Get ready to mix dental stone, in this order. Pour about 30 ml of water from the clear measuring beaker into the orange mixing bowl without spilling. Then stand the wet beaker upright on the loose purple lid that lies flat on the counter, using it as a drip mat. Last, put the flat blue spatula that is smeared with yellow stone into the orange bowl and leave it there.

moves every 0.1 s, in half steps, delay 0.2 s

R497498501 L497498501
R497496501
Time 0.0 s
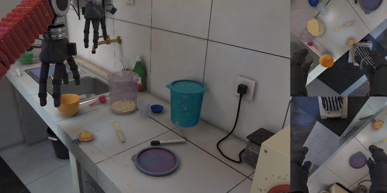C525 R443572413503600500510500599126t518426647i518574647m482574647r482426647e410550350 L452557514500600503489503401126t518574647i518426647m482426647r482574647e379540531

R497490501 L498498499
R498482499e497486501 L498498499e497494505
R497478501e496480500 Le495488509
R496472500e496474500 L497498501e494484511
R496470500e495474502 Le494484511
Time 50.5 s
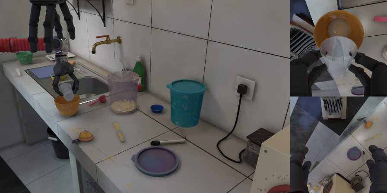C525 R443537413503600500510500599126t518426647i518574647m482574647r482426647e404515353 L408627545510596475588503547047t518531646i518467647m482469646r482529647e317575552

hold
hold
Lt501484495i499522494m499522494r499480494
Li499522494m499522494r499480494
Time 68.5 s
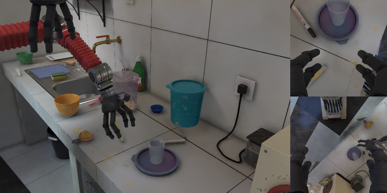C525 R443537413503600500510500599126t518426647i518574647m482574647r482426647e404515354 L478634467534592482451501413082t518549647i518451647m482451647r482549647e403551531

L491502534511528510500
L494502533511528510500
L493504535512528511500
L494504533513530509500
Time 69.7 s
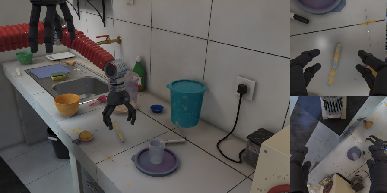C525 R443537412503600500510500599126t518426647i518574647m482574647r482426647e404515354 L473639487507600494411503455082t518549647i518451647m482451647r482549647e405553529

L499502515507512504500e506496492
L501502512505510503500e506496492
L498502508504506502500e502498496
L499500506503504499500
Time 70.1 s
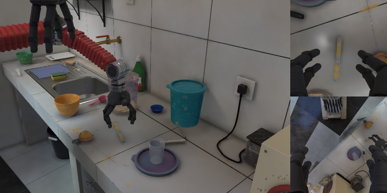C525 R443537413503600500510500599126t518426647i518574647m482574647r482426647e404515354 L473640491504600499406503465082t518549647i518451647m482451647r482549647e406552528

hold
hold
hold
L497496501t500501500i500498500m500498500r500501500
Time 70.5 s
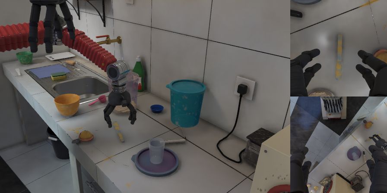C525 R443537413503600500510500599126t518426647i518574647m482574647r482426647e404515354 L473641493503600501405503469082t518549647i518451647m482451647r482549647e406552528

Lt500508502i500492501m500492501r500507501
Lt500516502i500483501m500483501r500516501
Lt500520500i500479500m500479500r500521500
Lt500516499i500483499m500483499r500518499
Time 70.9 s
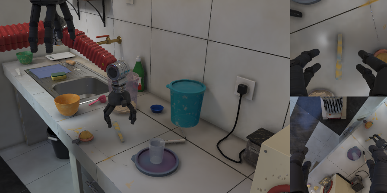C525 R443537413503600500510500599126t518426647i518574647m482574647r482426647e404515354 L472641493503600501405504469087t518552647i518449647m482449647r482551647e406552528

hold
Lt500504499i500497499
hold
hold
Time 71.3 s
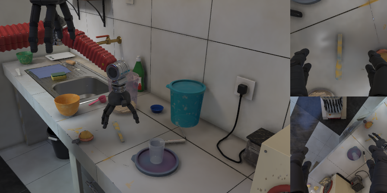C525 R443537413503600500510500599126t518426647i518574647m482574647r482426647e404515353 L472641493503600501405504469126t518573647i518427647m482427647r482574647e406552528

Lt500496500i500503500m500503500r500496500
Lt500492500i500507500m500507500r500493500
Lt500490500i500509500m500510500r500490500
Lt500490499i500510499m500510499r500490499
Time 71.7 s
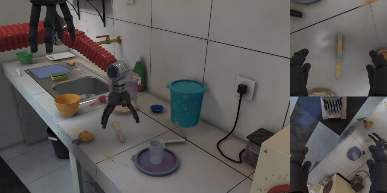C525 R443537413503600500510500599126t518426647i518574647m482574647r482426647e404515354 L472641493503600501405504469126t518573647i518427647m482427647r482573647e406552528

Lt500492499i500510499m500510499r500490499
Lt500493500i500510500m500510500r500490500
Lt500494500i500510500m500510500r500489500
Lt500494500i500511500m500511500r500489500
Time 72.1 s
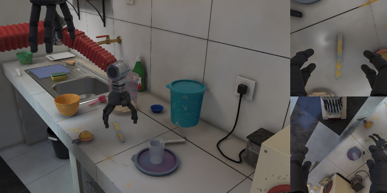C525 R443537413503600500510500599126t518426647i518574647m482574647r482426647e404515354 L472641493503600501405503469104t518560646i518440647m482440647r482560647e406552528

Lt500494500i500512498m500512498r500488498
Lt500493500i500512493m500512493r500489493
Lt500492500i500512489m500511489r500489489
Lt500492497i500510486m500510486r500489486
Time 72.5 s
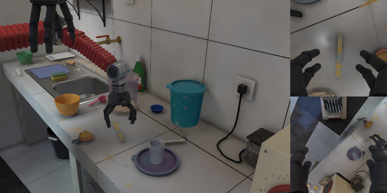C525 R443537413503600500510500599126t518426647i518574647m482574647r482426647e404515354 L472641493503600501405503469084t518553646i518453646m482453646r482547646e406552528

Lt500491493i500510490m500510490r500490490
Lt500491491i500510495m500510495r500490495
L499498502t500491488i500510499m500510499r500490499
Lt500491491i500505500m500505500r500495500
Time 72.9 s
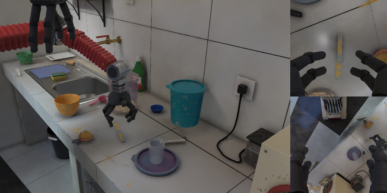C525 R443537413503600500510500599126t518426647i518574647m482574647r482426647e404515354 L472641493503600501405503469058t518542643i518468632m482468632r482532632e406552528

L498498499t500491494i500504500m500504500r500496500
Lt500492498
Lt500494499
Lt500495500
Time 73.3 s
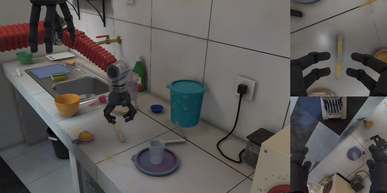C525 R443537413503600500510500599126t518426647i518574647m482574647r482426647e404515354 L473641493503600501405503469038t518530631i518476631m482476631r482524631e406552528

L497498501
L497500501
L499504502
L499506502
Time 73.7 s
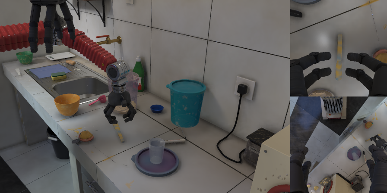C525 R443537413503600500510500599126t518426647i518574647m482574647r482426647e404515354 L472641493503600501405504469029t518523631i518478631m482478631r482522631e406552528

L499506502
L500506500
L498506499
L498506499
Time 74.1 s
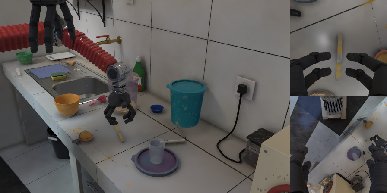C525 R443537413503600500510500599126t518426647i518574647m482574647r482426647e404515354 L472642493503600501405503469029t518522631i518478631m482478631r482522631e407553528

L497506501
L499508502
L498508499
L499506497
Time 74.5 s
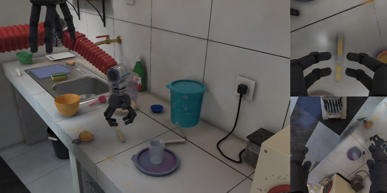C525 R443537413503600500510500599126t518426647i518574647m482574647r482426647e404515354 L473644493503600501405503469029t518522631i518478631m482478631r482522631e407554527

L499506497
L498506499
L498508499
L499508502
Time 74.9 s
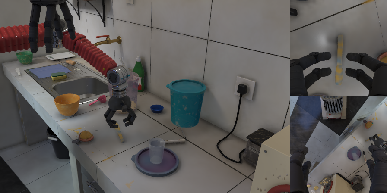C525 R443537413503600500510500599126t518426647i518574647m482574647r482426647e404515354 L473646493503600501405503469029t518522631i518478631m482478631r482522631e407555527

L499510502
L499510502
L497508501
L498506499
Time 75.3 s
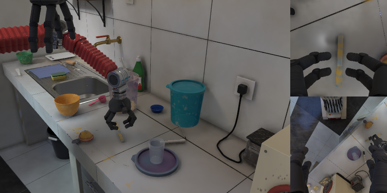C525 R443537413503600500510500599126t518426647i518574647m482574647r482426647e404515354 L473649493503600501405503469029t518522631i518478631m482478631r482522631e408556526

L498506499
L499508502
L499508502
L497508501
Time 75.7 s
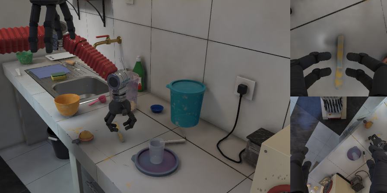C525 R443537413503600500510500599126t518426647i518574647m482574647r482426647e404515354 L473651493503600501405503469029t518522631i518478631m482478631r482522631e408557526

L496506498
L497506501
L499504502
L500502500
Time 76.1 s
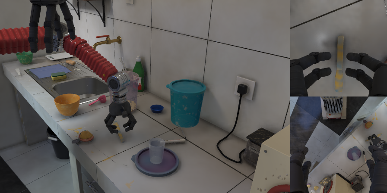C525 R443537413503600500510500599126t518426647i518574647m482574647r482426647e404515354 L473653493503600501405503469029t518522631i518478631m482478631r482522631e409558525

L499500497
L499500497
hold
hold
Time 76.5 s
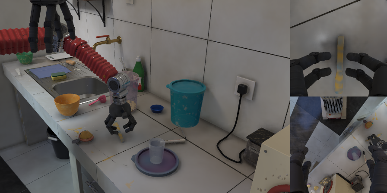C525 R443537413503600500510500599126t518426647i518574647m482574647r482426647e404515354 L473654493503600501405503469029t518522631i518478631m482478631r482522631e409559525

hold
L498500499
L500502496
L500504491
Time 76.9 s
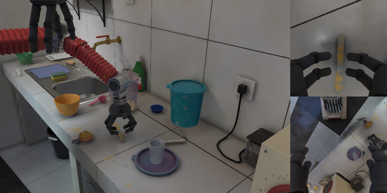C525 R443537413503600500510500599126t518426647i518574647m482574647r482426647e404515354 L473655493503600501405504469029t518522631i518478631m482478631r482522631e409559525

L498504490
L498506490
L500506491
L500504491
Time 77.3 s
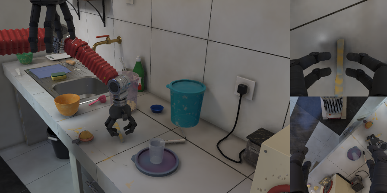C525 R443537413503600500510500599126t518426647i518574647m482574647r482426647e404515354 L473656491503600501405504469029t518522631i518478631m482478631r482522631e410560524

L500504491
L499504493500500500500
L498506495
L497506496
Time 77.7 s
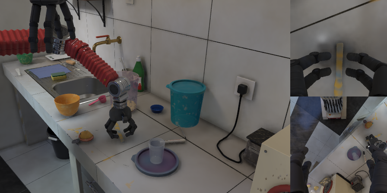C525 R443537413503600500510500599126t518426647i518574647m482574647r482426647e404515354 L473658490503600501405503469029t518522631i518478631m482478631r482522631e411561523

L496506498
L498504499
L499504502
L499502502
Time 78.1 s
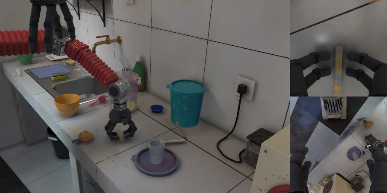C525 R443537413503600500510500599126t518426647i518574647m482574647r482426647e404515354 L473659489503600501405503469029t518522631i518478631m482478631r482522631e411562522

L498502499
L498502499
L498502499
L498502499
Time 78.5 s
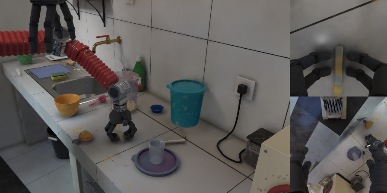C525 R443537413503600500510500599126t518426647i518574647m482574647r482426647e404515354 L473661489503600501405503469029t518522631i518478631m482478631r482522631e411562521

L498504499
L498498499
hold
Lt501500500
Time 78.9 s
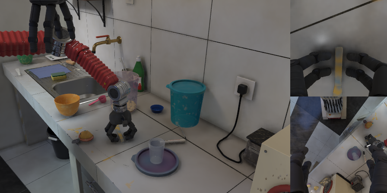C525 R443537413503600500510500599126t518426647i518574647m482574647r482426647e404515354 L473661489503600501405503469028t518522631i518478631m482478630r482522630e412563521

hold
hold
hold
Lt499499500i500502500m500502500r500498500
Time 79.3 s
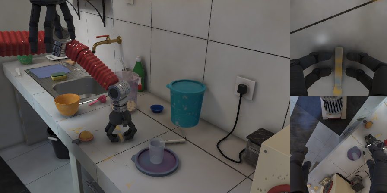C525 R443537413503600500510500599126t518426647i518574647m482574647r482426647e404515353 L473661489503600501405503469028t519522631i518478631m482478631r482522630e412563521

Lt499495500i500505500m500505500r500495500
hold
Li500505500m500505500r500495500
Lt500498500i500505500m500505500r500495500
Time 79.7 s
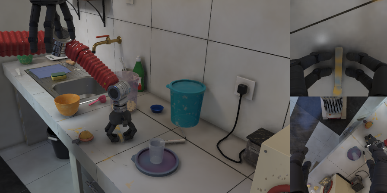C525 R443537413503600500510500599126t518426647i518574647m482574647r482426647e404515353 L473661488503600501405503469025t518521631i518480631m482480631r482520630e412563521

L499500502t500498500i500505500m500505500r500495500
Lt500497500i500505500m500505500r500495500
Lt500496500i500505500m500500501r500501500
Lt500499500i500500499m500499500r500501500
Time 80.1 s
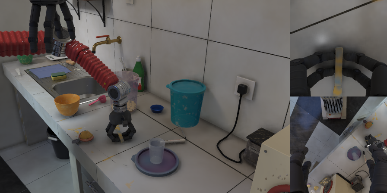C525 R443537413503600500510500599126t518426647i518574647m482574647r482426647e404515354 L473661489503600501405503469015t518516630i518486631m482485630r482515630e412563521

L497500501t500500499i500503498m500504498r500496498
Lt500498498i500506497m500507497r500492497
Li500507497m500507497r500492497
hold
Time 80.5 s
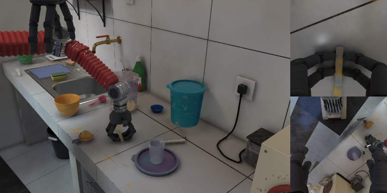C525 R443537413503600500510500599126t518426647i518574647m482574647r482426647e404515353 L473661489503600501405503469012t518515630i518487630m482486631r482515630e412563521

hold
Li500505498r500494498
hold
hold
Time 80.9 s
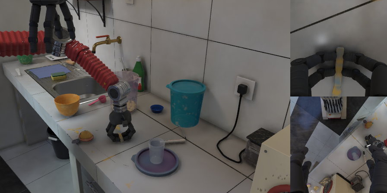C525 R443537413503600500510500599126t518426647i518574647m482574647r482426647e404515354 L473661489503600501405503469011t518515630i518489630m482487630r482514630e412563521

hold
hold
L498500499
hold
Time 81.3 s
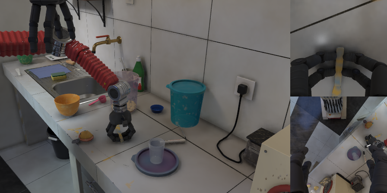C525 R443537413503600500510500599126t518426647i518574647m482574647r482426647e404515354 L473661489503600501405503469011t518515630i518489630m482487630r482514630e412563521

hold
hold
hold
hold
